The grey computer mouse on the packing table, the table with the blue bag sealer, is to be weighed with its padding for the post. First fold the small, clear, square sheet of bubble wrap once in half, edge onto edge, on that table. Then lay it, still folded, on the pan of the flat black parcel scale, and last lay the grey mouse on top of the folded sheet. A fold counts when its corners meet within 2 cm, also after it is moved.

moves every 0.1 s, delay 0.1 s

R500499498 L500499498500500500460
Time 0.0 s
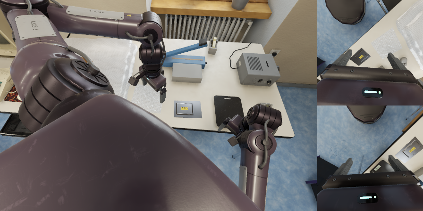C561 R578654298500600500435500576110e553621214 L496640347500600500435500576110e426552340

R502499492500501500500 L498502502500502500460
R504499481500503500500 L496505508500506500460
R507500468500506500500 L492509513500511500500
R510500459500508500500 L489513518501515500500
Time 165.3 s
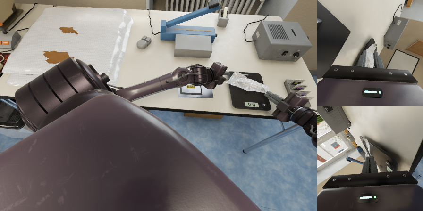C561 R623642349471538588472585455002e604578228 L581641373577549542532414540022e453612316

L484490497e488498497
L487490498
L490490498
L493492498
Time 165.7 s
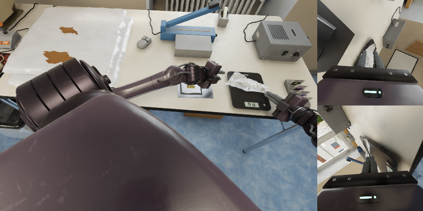C561 R623642349471538588472585455002e604578228 L574638372577549542532414540022e448611315

L495493499
hold
hold
hold
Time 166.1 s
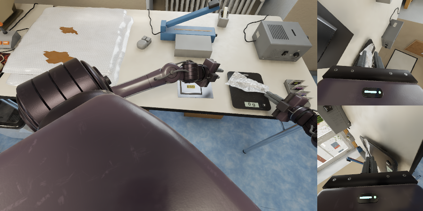C561 R623642349471538588472585455002e604578228 L573636372577549542532414540022e446610315

hold
hold
R499498497
hold
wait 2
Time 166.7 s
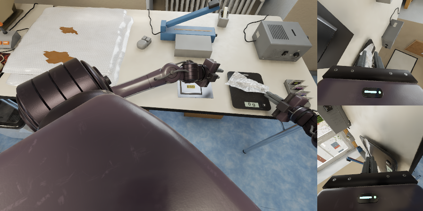C561 R623642349471538588472585455002e605578227 L573636372577549542532414540022e446610316

R500501498
R500503497500500500516
R500502497
hold
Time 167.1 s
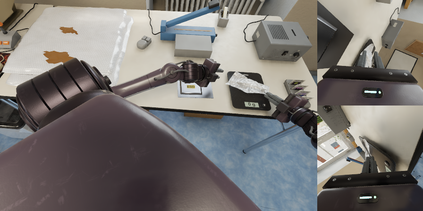C561 R623643348471538588472585454004e604579227 L573636372577549542532414540022e446610315

R499499498
hold
hold
hold
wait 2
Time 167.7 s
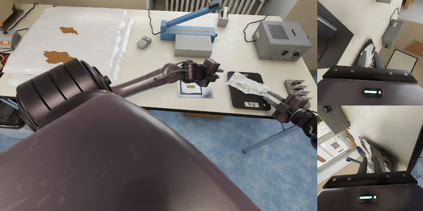C561 R623643348471538588472585455018e604579227 L573636372577549542532414540022e446610315

R501498494
R503497488
R505495482
R505494480
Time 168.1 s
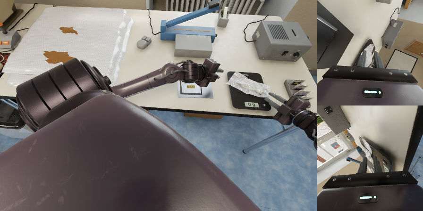C561 R625642344471538588472585455018e607578222 L573636372577549542532414540022e446610315

R505491480
R504487481e511488484
R504484483e510486485
R503483486
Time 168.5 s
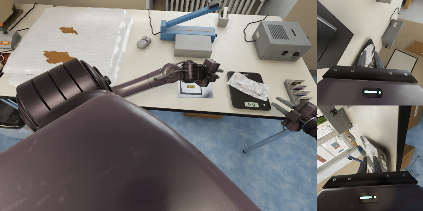C561 R627637336472538588472585455018e612573213 L573636372577549542532414540022e446610316

R503484489
R502485491
R501489492
R501492494
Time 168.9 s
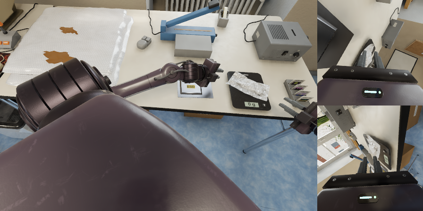C561 R628631332472538588472585455018e615569208 L573636372577549542532414540022e446610316

hold
hold
hold
hold
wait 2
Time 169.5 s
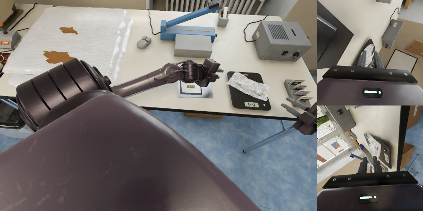C561 R628630332471538588472585455018e615568207 L573636372577549542532414540022e446610316

hold
R501496493 L491497504497497499540
R503491486 L483495510495493499540
R506487479 L475493515493489499540
R507485475 L469491519490487498540
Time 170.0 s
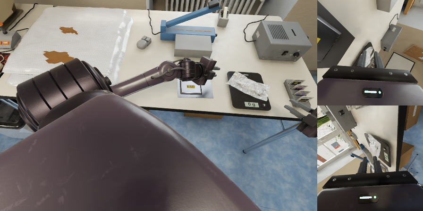C561 R630627326472538588472585455018e616566202 L566634376573551546526417549022e443610314

R507485476 L467491520489486498540
R505488480 L467491521489486498540
R503491485 L467491521490486498532
R502493489 L467491521490486498500
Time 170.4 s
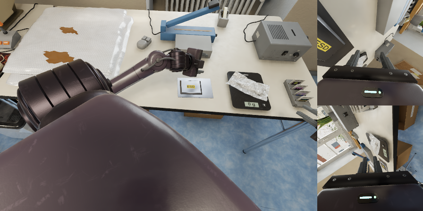C561 R633622318472538588472585455018e618562193 L551630385564556552511426566065e439609312

R501496494 L467492520489485498500e503503496
L467492520489485498500e506504498
L468492521490486498500e507503502
L468493521490486498500
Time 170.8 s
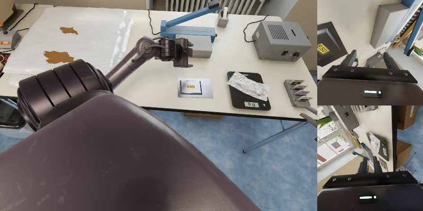C561 R633621316471538588472585455018e618562192 L537627395555563555492438578082e440610311

L468495521489486498500
L469496521489486499500
L469498522490486499500
L469499523490486498500
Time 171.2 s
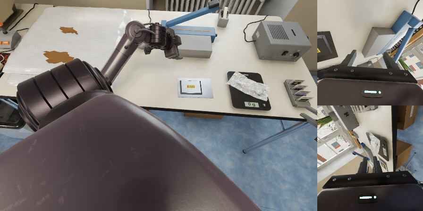C561 R633621316471538588472585455018e618562192 L522626404544571555472452583082e444610315

L469501523489486498500
L469503525489486498500
L470504526490486498500
L470505526490486499500
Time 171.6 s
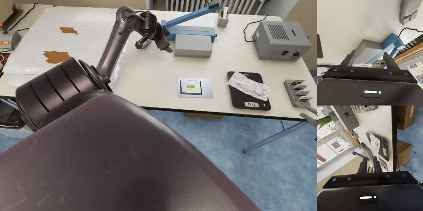C561 R633621316471538588472585455018e618562192 L509627415536578552453467582082e447606322

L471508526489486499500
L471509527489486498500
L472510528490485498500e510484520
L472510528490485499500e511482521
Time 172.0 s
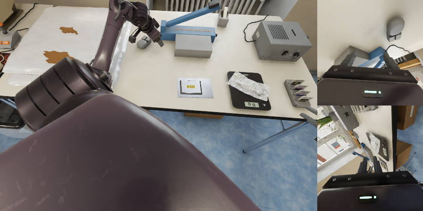C561 R633621316471538588472585455018e618562192 L496632428528585545434483574082e451600331

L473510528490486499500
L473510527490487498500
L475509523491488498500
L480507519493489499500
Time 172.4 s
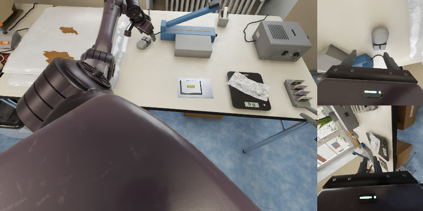C561 R633621316471538588472585454018e618562191 L484637440522591535421496561082e454589341

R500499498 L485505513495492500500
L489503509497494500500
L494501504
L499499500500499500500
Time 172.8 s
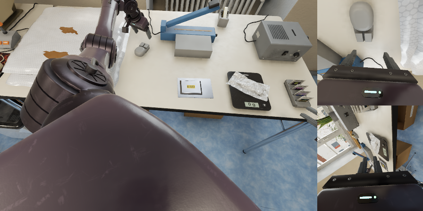C561 R633621316471538588472585455018e618562191 L479639445520593532415500553082e456582345

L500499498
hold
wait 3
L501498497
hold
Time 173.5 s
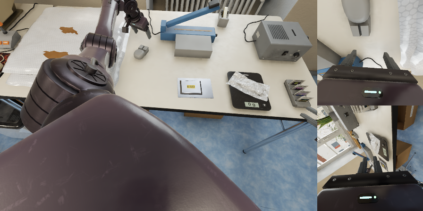C561 R634621316471538588472585454018e618562191 L479639445520593532415500553082e456582345

hold
hold
L499499489500499500500
L498499478500498500500
L496498468500497500500
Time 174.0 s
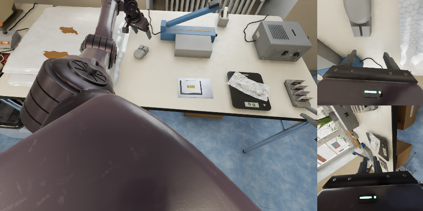C561 R633621316471538588472585454018e618562191 L479639442519593532415500552082e454587342

L495499462500496500500
L495507462499496500500
L496516468499497500500
L498523481
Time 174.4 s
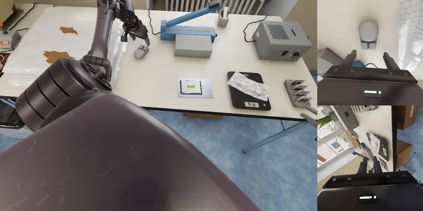C561 R634621316471538588472585455018e618562192 L477641427517593533412500547082e449599332

L500525493
L500521498
L500515499
L500507499
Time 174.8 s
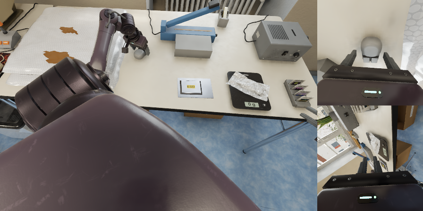C561 R634621316471538588472585454018e618562192 L477651424517593533411500546082e448601328

hold
hold
L500498499500500499463
hold
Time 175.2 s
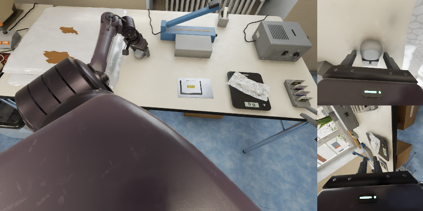C561 R634621316471538588472585455018e618562192 L477653424518593533411500546082e448602328

hold
hold
hold
hold
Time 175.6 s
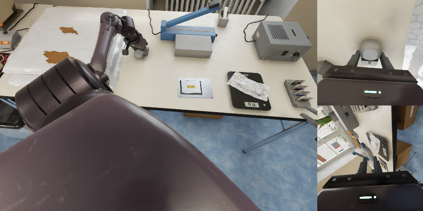C561 R634621316471538588472585455018e618562192 L477653424518593533411501546059e448602328

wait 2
L502487497501501501500
L505475496501502501500e508498506
L506471496500503500500e511496509
L507472497500503500500e503490511
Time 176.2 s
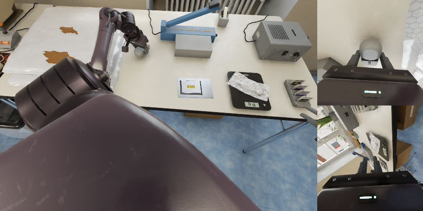C561 R634621316471538588472585455018e618562192 L479645423518593533413500549059e450601330

L508472497501503500500e477473515
L512475493500504500500e467465515
L523480485499509500500e476467514
L537483480499514499500e488473513
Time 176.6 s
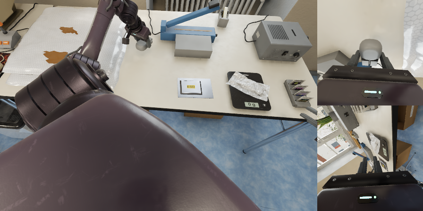C561 R634621316471538588472585455018e618562192 L486634421520593532417499556059e440589335

L545490478499515499500e496478512
L548496477500515500500e502483511
L548499476500516500500e507486511
L547499476500516499500e511488512
